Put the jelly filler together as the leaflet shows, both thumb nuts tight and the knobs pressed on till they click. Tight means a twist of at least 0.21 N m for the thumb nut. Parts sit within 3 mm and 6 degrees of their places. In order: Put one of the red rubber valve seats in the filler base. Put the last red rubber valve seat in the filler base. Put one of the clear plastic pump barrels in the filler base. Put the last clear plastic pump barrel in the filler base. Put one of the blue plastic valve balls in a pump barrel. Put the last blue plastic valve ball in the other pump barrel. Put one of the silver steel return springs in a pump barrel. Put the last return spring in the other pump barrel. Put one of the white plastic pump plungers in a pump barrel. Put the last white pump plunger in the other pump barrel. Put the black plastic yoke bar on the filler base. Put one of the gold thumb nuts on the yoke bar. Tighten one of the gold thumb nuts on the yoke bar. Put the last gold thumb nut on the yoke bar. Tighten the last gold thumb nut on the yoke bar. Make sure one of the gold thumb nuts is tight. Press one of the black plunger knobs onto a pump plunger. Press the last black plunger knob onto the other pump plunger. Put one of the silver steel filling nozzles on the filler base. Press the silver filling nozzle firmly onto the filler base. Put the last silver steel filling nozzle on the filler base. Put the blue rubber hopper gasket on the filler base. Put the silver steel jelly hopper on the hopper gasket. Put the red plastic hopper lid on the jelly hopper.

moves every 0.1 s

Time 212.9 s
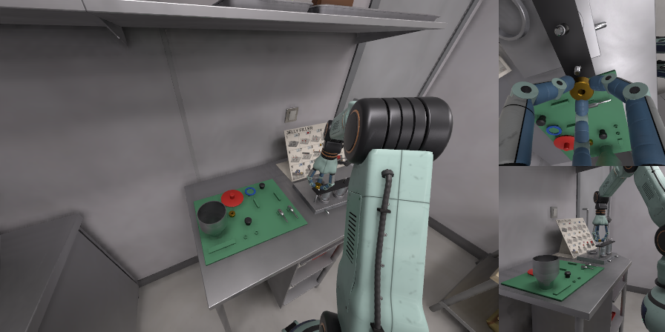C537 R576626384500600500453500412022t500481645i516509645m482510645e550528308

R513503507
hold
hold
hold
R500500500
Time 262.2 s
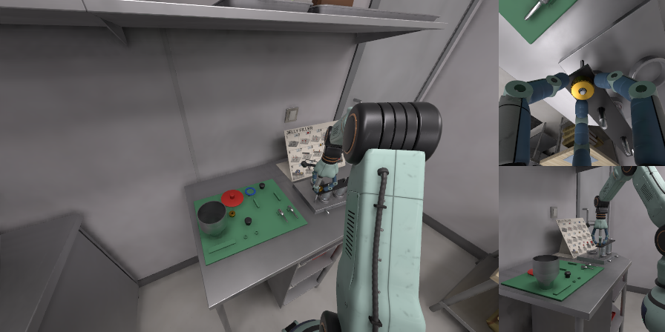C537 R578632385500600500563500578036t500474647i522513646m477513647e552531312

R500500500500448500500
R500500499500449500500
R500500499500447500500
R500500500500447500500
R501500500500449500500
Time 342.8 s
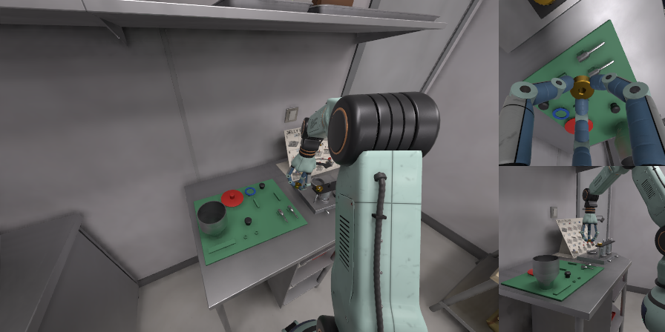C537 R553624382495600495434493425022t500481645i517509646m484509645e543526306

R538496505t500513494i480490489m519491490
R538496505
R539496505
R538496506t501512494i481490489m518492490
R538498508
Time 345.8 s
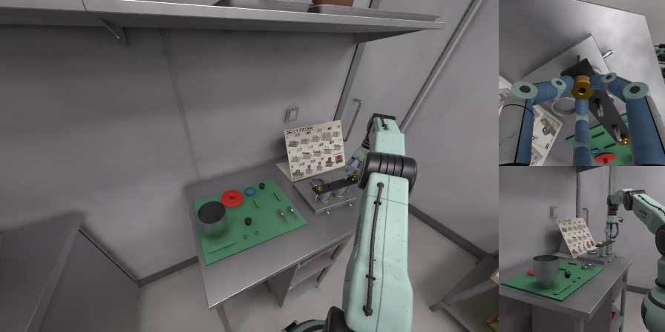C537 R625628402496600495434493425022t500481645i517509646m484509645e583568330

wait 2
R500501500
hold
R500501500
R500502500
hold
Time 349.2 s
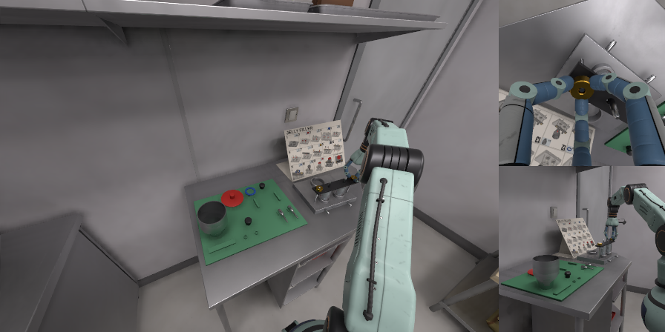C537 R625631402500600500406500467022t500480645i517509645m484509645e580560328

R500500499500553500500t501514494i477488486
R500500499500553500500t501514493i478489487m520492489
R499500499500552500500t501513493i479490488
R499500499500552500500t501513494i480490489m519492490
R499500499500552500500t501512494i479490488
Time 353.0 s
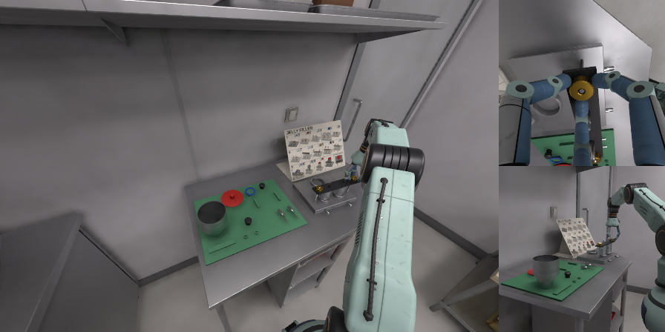C537 R625632402500600500467500406031t500476646i521511646m480511646e580560328

R500499500500497500500t500498500i502502500m498502500
R500500500500478500500t500498501m498502501
R500500501500458500500
R500500500500450500500
R500500500500448500500m499500500
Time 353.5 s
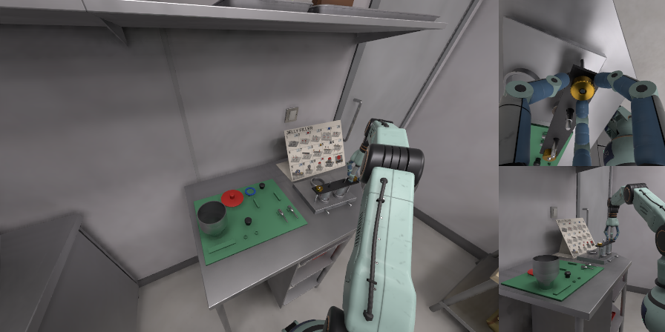C537 R625632402500600500527500404036t500474647i523513646m478513647e580560328

R500500500500448500500i500500501
R500500500500448500500
R500500500500448500500
R500500500500448500500
R500500500500447500500
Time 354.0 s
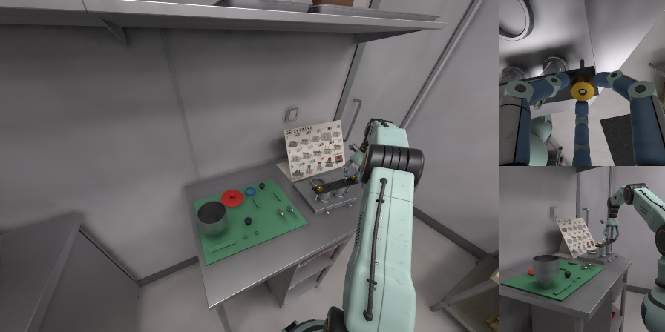C537 R625632402500600500595500469036t500474647i523513647m477513646e580560328

R500500500500448500500
R500500500500448500500
R500500500500448500500
R500500500500448500500
R500500500500448500500
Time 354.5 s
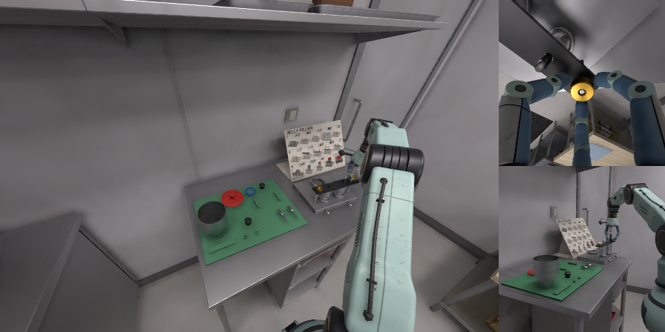C537 R625632402500600500578500562036t500474647i523513647m477513646e580560328

R500500499500448500500
R500500499500447500500
R500500500499448500500
R500500500499448500500
R500501500500448500500
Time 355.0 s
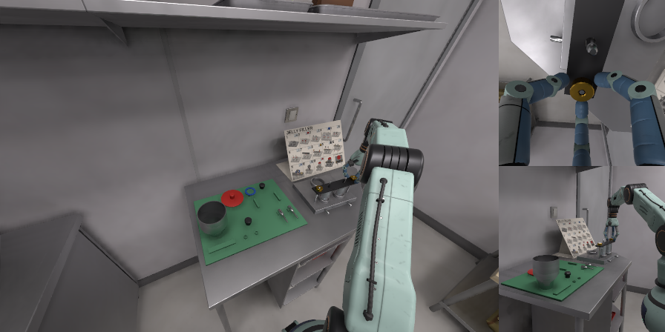C537 R625632402500600500492500600036t500474647i523513647m477513646e580560328

R500500500500448500500
R500500500500448500500
R500500500500448500500
R500500500500448500500
R500500500500448500500
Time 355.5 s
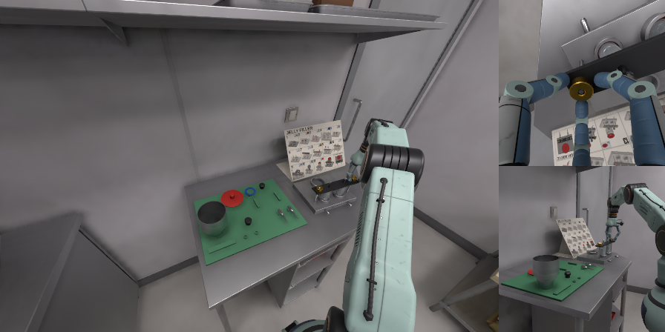C537 R625632402500600500413500549036t500474647i523513647m477513646e580560328

R500500500500447500500
R500500500500447500500
R500500500500448500500
R500500500500448500500
R500500500500448500500
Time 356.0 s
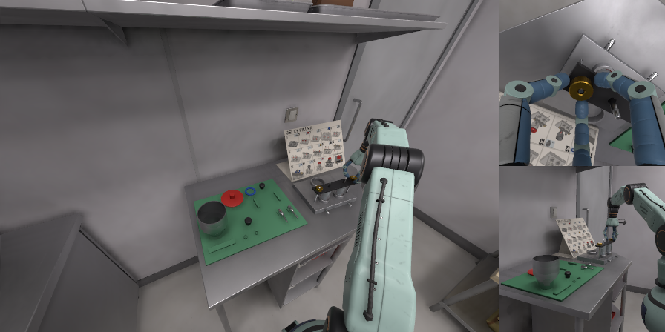C537 R625632402500600500411500454036t500474647i523513647m477513646e580560328

R500500500500452500500
R500500500500470500500
R500500500501490500500
hold
R500500500500500500500
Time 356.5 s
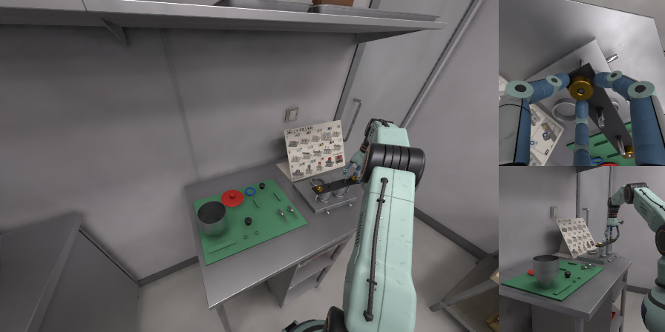C537 R625632402500600501434500425036t500474647i523513647m477513646e580559328

hold
hold
Rt500505500i495497500m504498500
hold
Rt500506500i495497500
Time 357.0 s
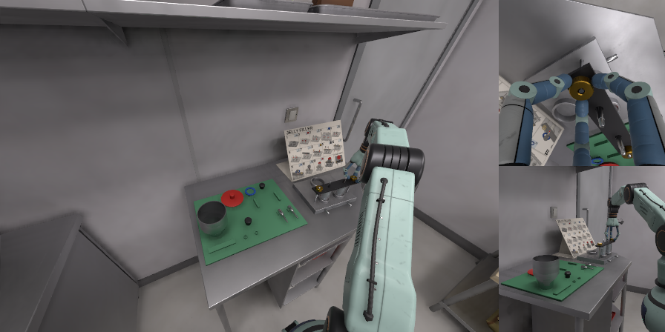C537 R625632402500600500434500425029t500478647i519511647m480512646e580560328

Rt500501499i498499499
Rt500504498i495497497m503498498
Rt500505498i493496497m505497498
R500500500500504500500
R500499500500522500500t500505498i493496497m504497498
R500499500500541500500t500506497i492495496m505497497
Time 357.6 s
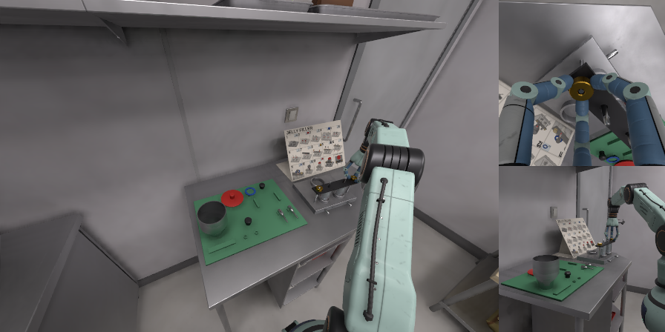C537 R625632402500600500419500442025t500479646i518510647m483510645e580560328

R499500500500549500500t500507497i490495495m507495497
R499500500500552500500t500508497i489494495m508495497
R499499500500553500500t500509496i488493494m509494496
R500499500500552500500t500510496i487493494m510493495
R500499499500552500500
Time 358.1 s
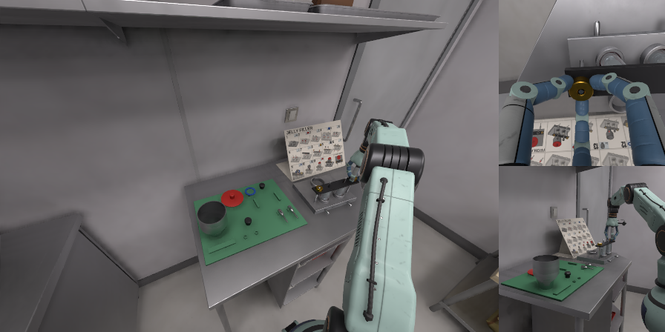C537 R625632402500600500406500535024t500480646i517510646m483510645e580559328

R500499499500552500500
R500500499500551500500
R500500499500552500500
R500499500500553500500
R500499500500553501500
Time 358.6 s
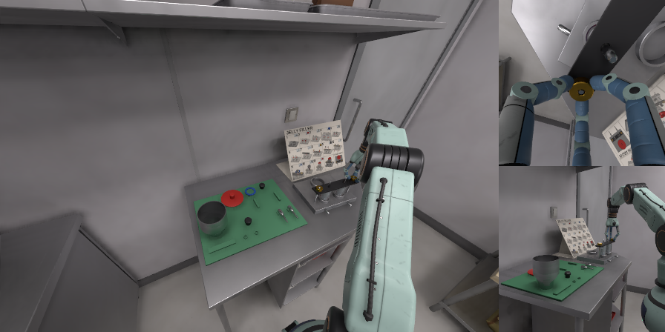C537 R625632402501600500476500597023t500480646i517510646m483510645e580560328

R500499499500553501500
R500500499500552500500
R499500499500552500500
R499499500500552500500
R500499500500553500500i488491493m510491494
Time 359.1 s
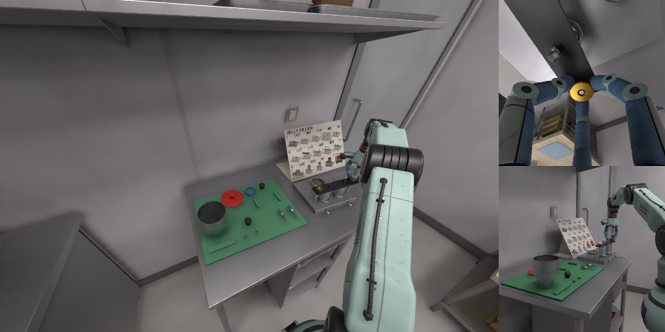C537 R625632402500600500568500573023t500481646i517510646m483511645e580560328

R500499499500552500500
R499499500500552500500
R499500500500552500500
R499500500500552500500
R499499500500552500500
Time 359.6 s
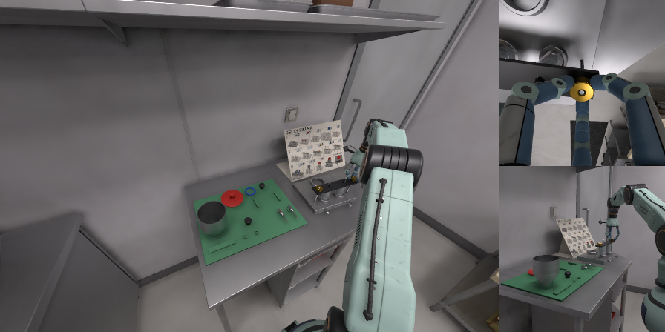C537 R625632402500600500599500484023t500481646i517510646m483511645e580561328

R499500500500553500500
R499500500500552500500
R499499500500552500500
R499499500500553500500
R499499500501552500500
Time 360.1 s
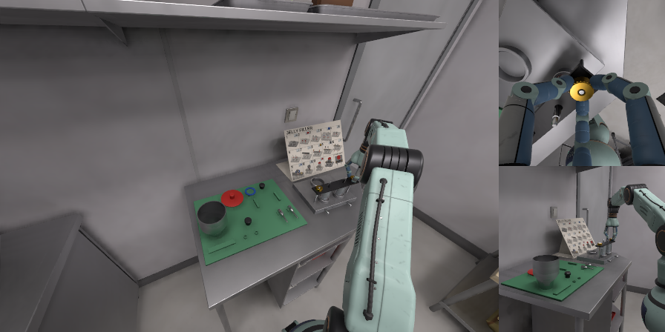C537 R625632402500600500541500409023t500480646i518510646m483510645e580561328

R499500500500552500500
R499500500500552500500
R499499501500549500500
R499499501500530500500
R499500501500511500500
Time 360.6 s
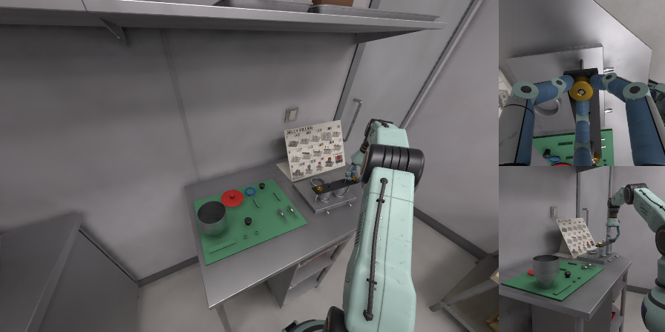C537 R625632402500600500467500405023t500480646i518509646m484510645e580560328

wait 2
Rt500507497i490495495m507493496
Rt500502499i497498499m502498499
Rt500499500i501500500m499501500
Rt500497500i503501500m497502500
R500500500t500496500i503502500m496502500
R500500500m497501500
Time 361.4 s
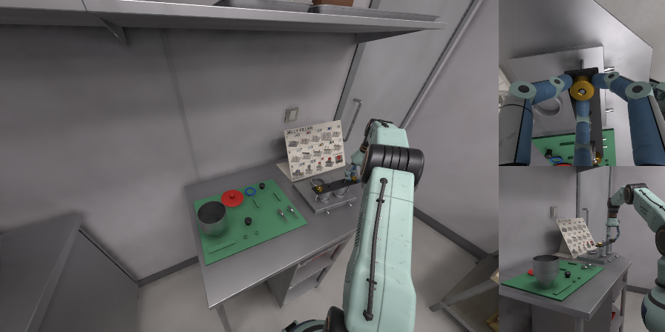C537 R625632402500600500467500406030t500477646i521511647m481512645e580560328

Rm499500500
Rt500498500i501501500m499500501
R500500500500497500500i501501500m498500501
R500500500500478500500i501501500
R500500500500458500500
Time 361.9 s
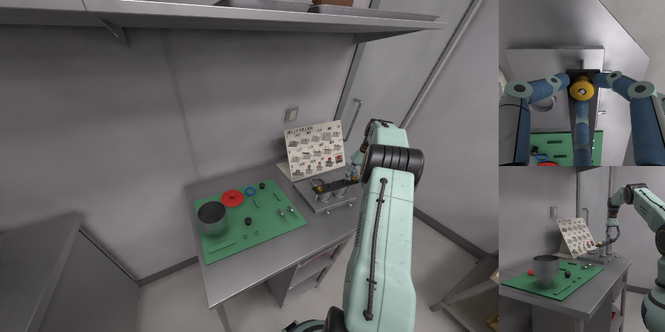C537 R625632402500600500489500401035t500474646i522513647m478512646e580560328

R500500500500450500500m499501500
R500500500500449500500
R500500500500447500500
R500500500500448500500
R500500500500448500500
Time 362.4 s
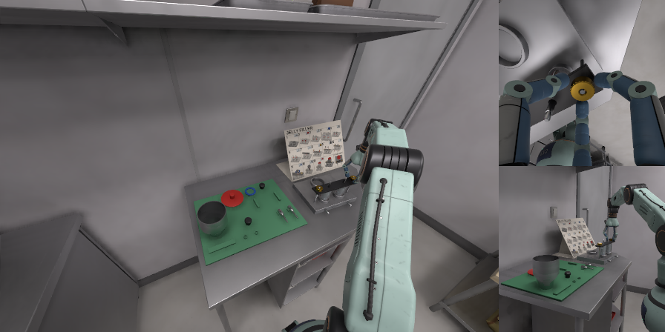C537 R625632402500600500576500435036t500474646i523513647m478513646e580560328

R500500500500448500500
R500500500500448500500
R500500500500448500500
R500500500500449500500
R500500500500449500500
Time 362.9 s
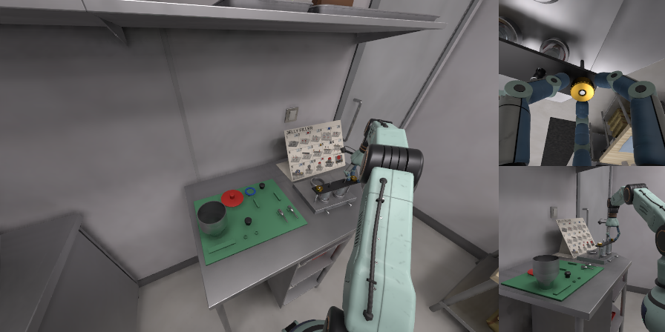C537 R625632402500600500596500528036t500474646i523513647m478513646e580560328

R500500500500448500500
R500500500500448500500
R499500500500448500500
R500500499500448500500
R500500499499448500500
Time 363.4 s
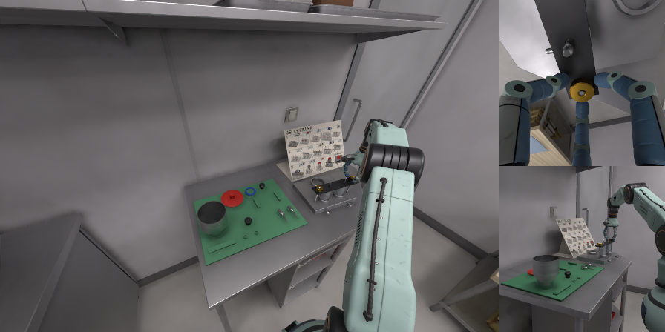C537 R625632402500600500531500595036t500474646i523513647m478513646e580559328

R500500500499448500500
R500500500500447500500
R500500500500448500500
R500500500500449500500
R500500500500448500500
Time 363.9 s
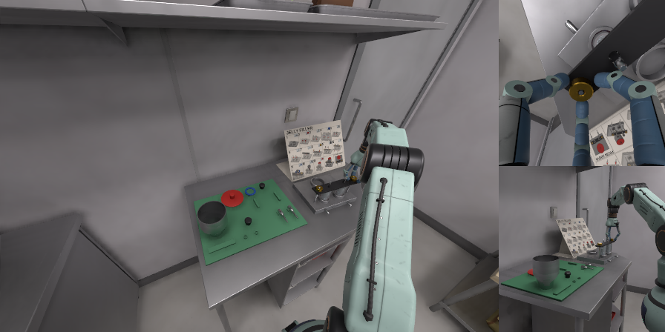C537 R625632402500600500437500578036t500474646i523513647m478513646e580560328

R501500500500447500500
R500500500500449500500
R500500500500448500500
R500500500500448500500
R500500500500447500500
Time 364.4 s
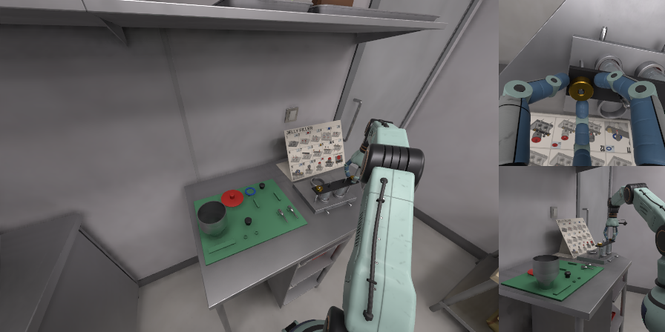C537 R625632402500600500400500491036t500474646i523513647m478513646e580560328

R500500500500448500500
R500500501500448500500
R500500501500451500500
R500500500500470500500
hold
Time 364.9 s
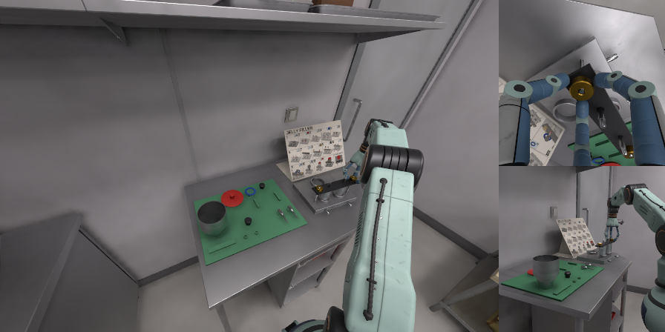C537 R625632402500600500434500425036t500474646i523513647m478513646e580560328

hold
R500500500500500500500
hold
Rt500504500i496497500m503498500
hold
Rt500504500i496497500
Rt500504500i497498500m503498500
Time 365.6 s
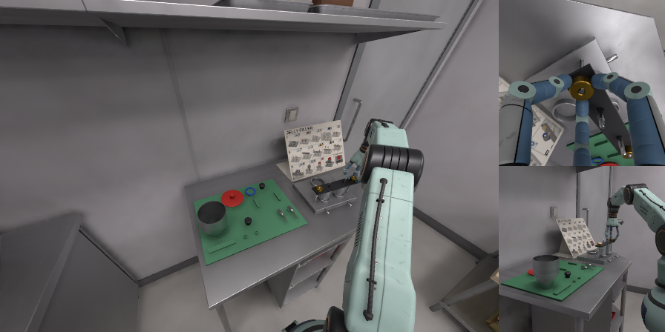C537 R625632402500600500434500425028t500478646i519510647m481512646e580560328

Rt500501500i497499499m501499500
Rt500505498i493496497m506496498
Rt500509496i488493494m510494495
Rt500510495i487493493m512493494
R500500500500503500500m510494495
R500500500500522500500t500509496
R500499500500542499500t500507497i490494495m508496496
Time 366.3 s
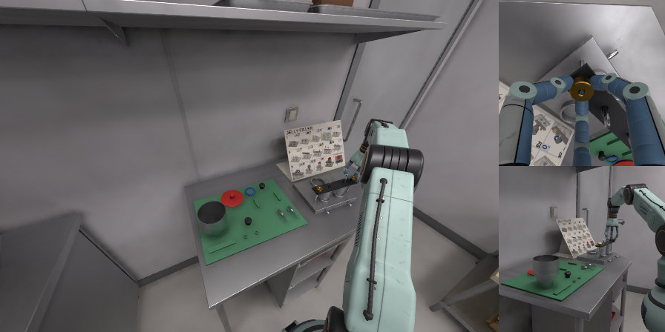C537 R625632402500600500419500442024t500479646i517510646m483510645e580560328

R500499500500550499500m508495496
R499500500500551500500t500509496i489493494m510494495
R499500499500552500500i488493494
R500500499500552500500
R500499499500552500500
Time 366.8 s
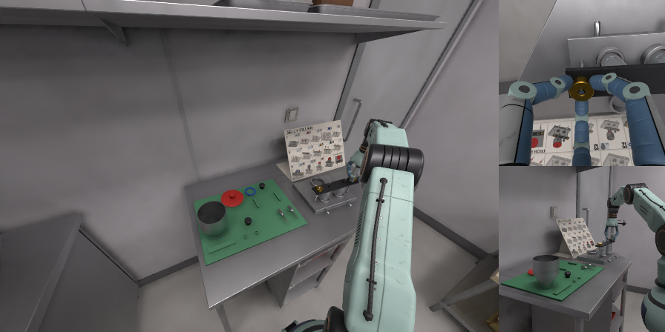C537 R625633402500600500406500534024t500479646i517509646m483510645e580560328

R499499499500552500500
R499500500500552500500
R499500499500552500500
R499499499500552500500
R499499499500552500500
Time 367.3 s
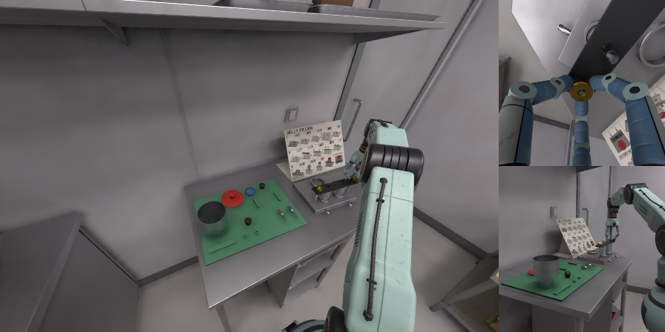C537 R625633402500600500477500597024t500479646i517509646m483510645e580560328

R499500500500553500500
R499500500500552500500
R499500499500552500500
R499500499500552500500
R499499500500552500500
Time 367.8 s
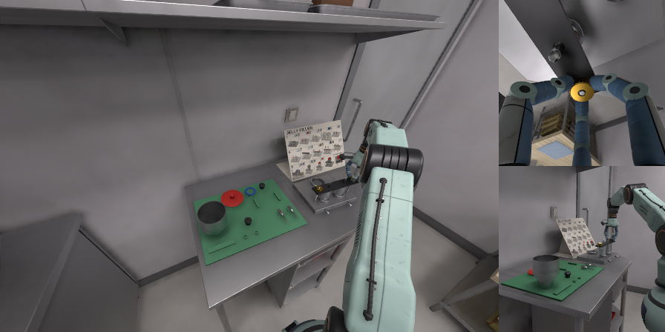C537 R625633402500600499568500574024t500480645i517510646m483510645e580560328

R499500500500552500500
R499500500501553500500
R499500500501552500500
R499499500500553500500
R499499500500553501500
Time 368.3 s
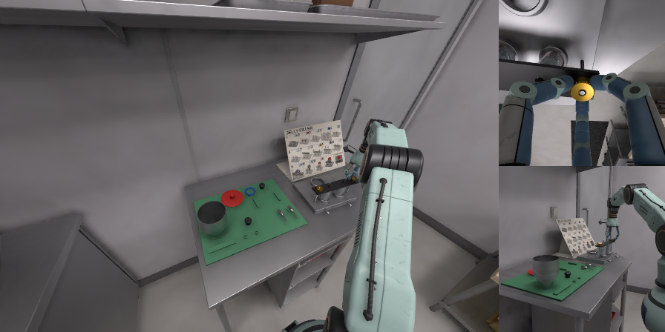C537 R625633402500600500599500484024t500480645i517510646m483511645e580560328

R499500500500552500500
R499500500500552500500
R499500500500552500500
R500500500500553500500
R500500500500552500500
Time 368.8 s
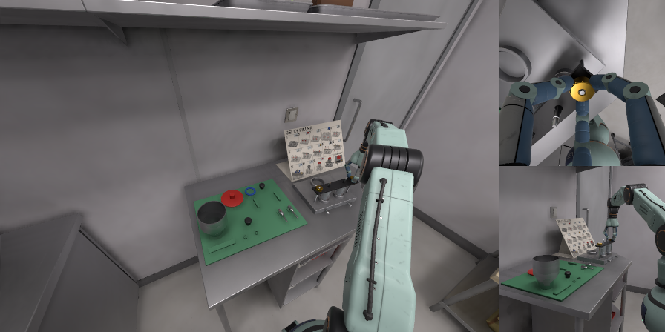C537 R625633402500600500541500409024t500480645i518509646m483510645e580560328

R500500500500552500500
R500500500500552500500
R500500500500549500500
R500500500500531500500
hold
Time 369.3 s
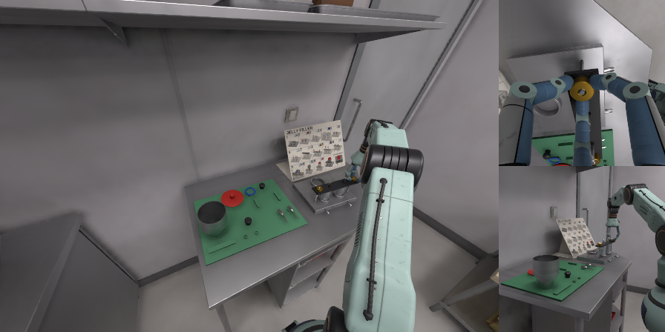C537 R625633402500600500467500405024t500480645i517509646m483510645e580560328

hold
hold
Rt500504499i494497498m505496498
Rt500501500i499500500m501500500
Rt500498500i502501500m498501500
Rt500497500i503502500m497502500
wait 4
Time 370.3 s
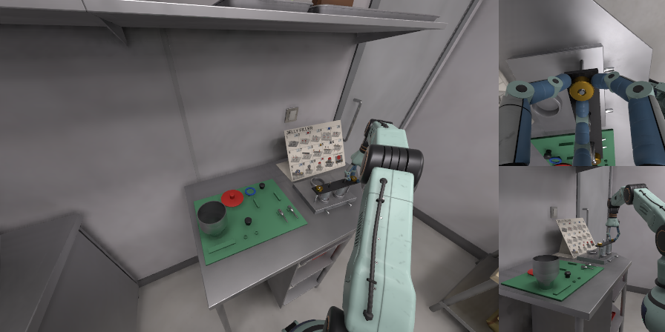C537 R625633402500600500468500405031t500476646i520511646m480512646e580560328

R500500500500489500500t500499499i501501500
R500500500500468500500
R499500500500453500500t500500499i502500500
R499500500500448500500t500501500i501500500
R500500500500448500500
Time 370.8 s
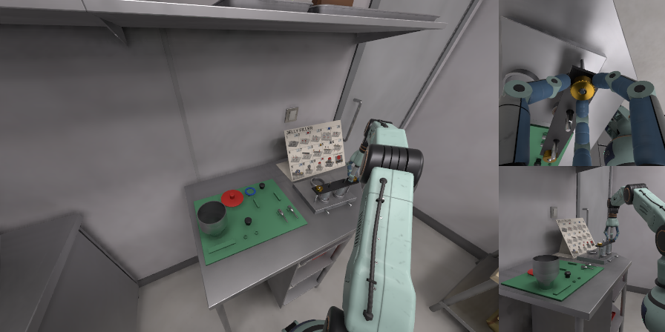C537 R625633402500600500527500404032t500476645i521511646m480512646e580560328

R500500500500447500500i499500500
R500500500500447500500t500500501i501501500
R500500500500448500500t500498501m498501500
R500500500500449501500m498501501
R500500500500448501500t500498501i501501501m498501501
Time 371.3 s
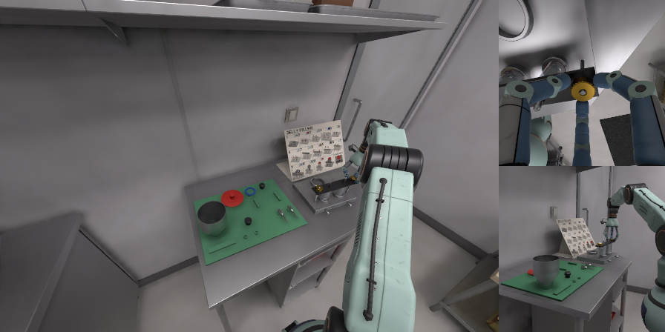C537 R625633402500600500595500470034t500475646i522512646m479513646e580560328

R500500500500448500500
R500500500500448500500m499500500
R500500500500448500500i501501500
R500501500500448500500
R500501500500448500500
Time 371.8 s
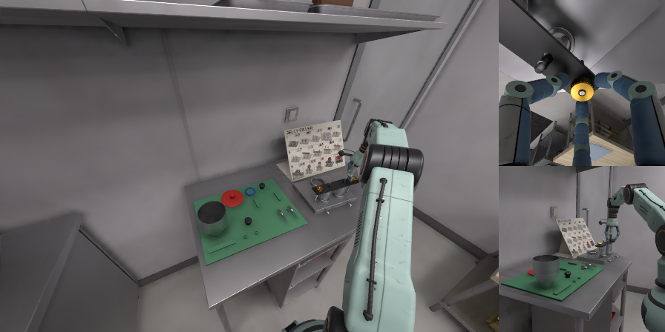C537 R625632402500600500578500563036t500474647i523513647m477513646e580560328

R500501500500449500500
R500501500500448500500
R500500499500447500500t500499500
R500500500500448500500
R501501500500448500500
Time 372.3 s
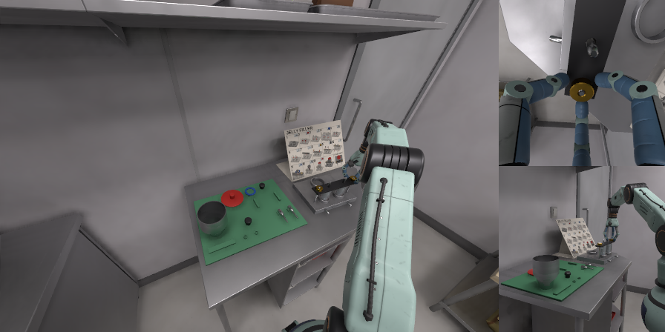C537 R625632402500600500491500600037t500474647i523514646m477513646e580560328

R500501500500448500500i500499500
R500500500500448500500
R499500500500449500500
R499501500500448500500
R498501500500447500500m508505500
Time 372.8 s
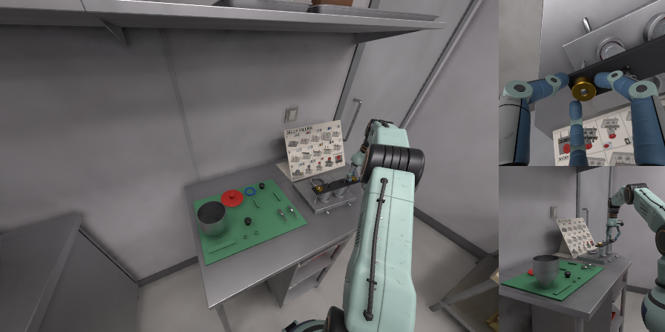C537 R625633402500600500413500549040t500473647i523513646m469505647e580560328

R496500500500447500500m510509500
R499500500500447499500i501500501m503502500
R501501501500447500500
R501501501500449500500
R500501500500448500500
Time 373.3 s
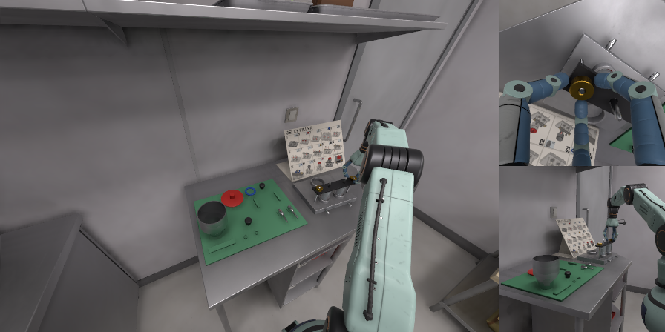C537 R625633402500600500411500454038t500473647i522513646m475512647e580560328

R500501499500460500500m503501499
R501501498500480500500m505502499
Ri502500501m507503499
Rm508504498
Rm510505498
Rt500505500i497497500m508506499
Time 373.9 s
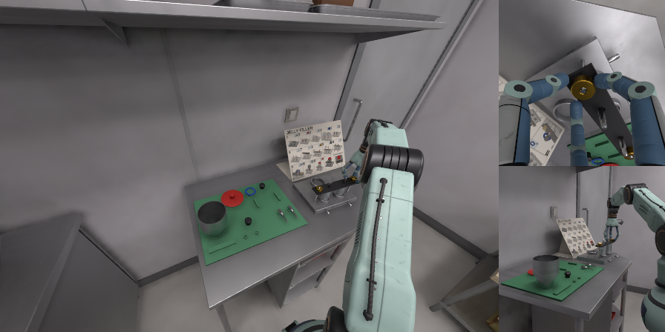C537 R625633402500600501434500425039t500473647i521513646m470508647e580560328

Rm507506499
Rt500505500m506506499
Rt500501500i500499500m507505499
Rt500505498i494496498m514501497
Rt500510495i488492494m521498494
Rt500513494i484490492m525495492
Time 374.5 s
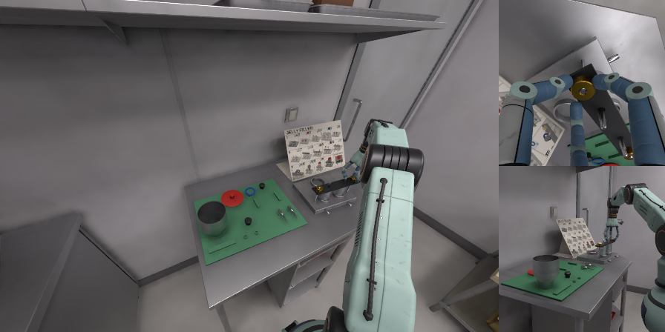C537 R625633402500600501434500425033t500480646i519512646m469508647e580560328

hold
R501500498500510500500
R500500498500527500500m522500493
R500500498499539500500i486491493m520502494
R500500498499544500500m517501494
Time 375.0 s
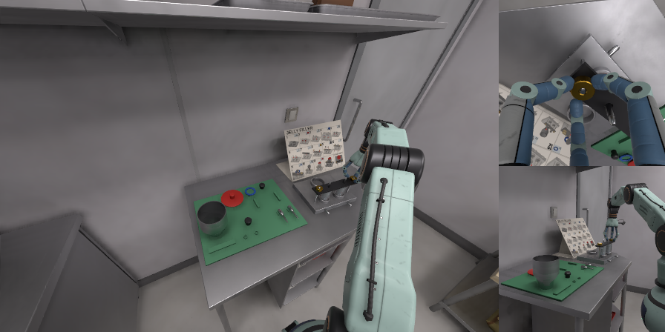C537 R625633402500600501413500451028t500481645i519510646m476507646e580560328

R500500498499545500500
R500500498500544500500i485491492m513493493
R500500498500545500500m510491494
R499499499500545500500i488491493m510495495
R499499500499544500500
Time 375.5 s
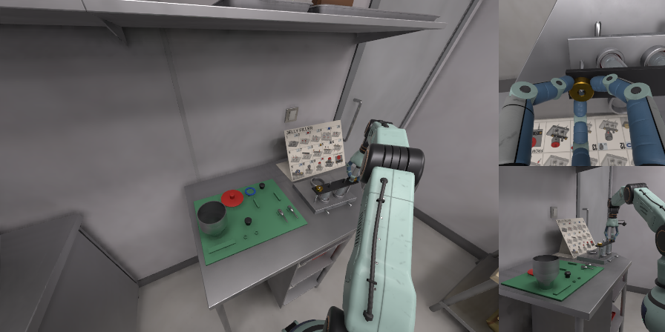C537 R625633402500600500405500531024t500481645i516511645m481508644e580560328

R499499499500543500500
R499499499500534500500
R499499499500517500500
hold
hold
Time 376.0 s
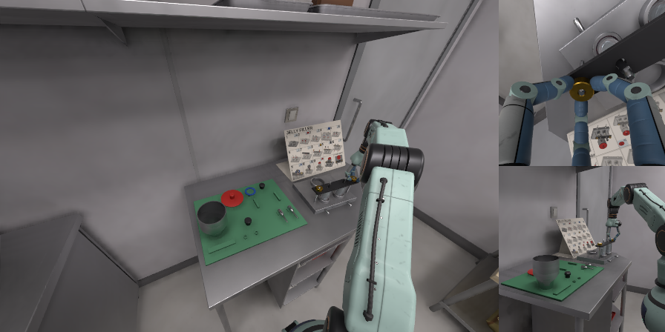C537 R625633402501600500430500571024t500481645i517511645m482509644e580560328

R499499499500518500500i490490494
R499499500500536500500
R499499500500543500500
R499499499500543500500
R499499499500543500500
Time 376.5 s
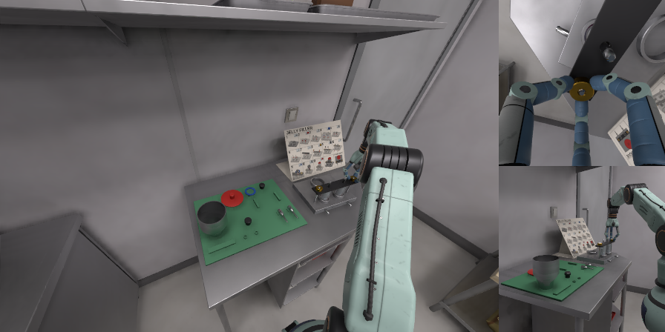C537 R625633402501600500481501598024t500481645i517510645m482510644e580560328

R499499500500544500500
R499499500500544500500
R499499500501543500500t500510495m509493495
R499499500501544500500
R499499500500541500500
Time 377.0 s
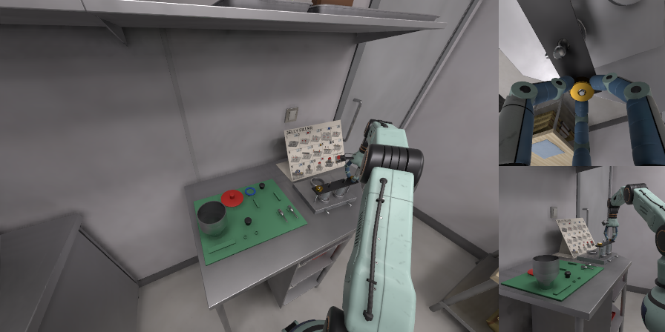C537 R625633402500600500559500581024t500481645i517510645m482510644e580560328

R499499500500525500500
R499499500500510500500
hold
hold
R499499500500517500500
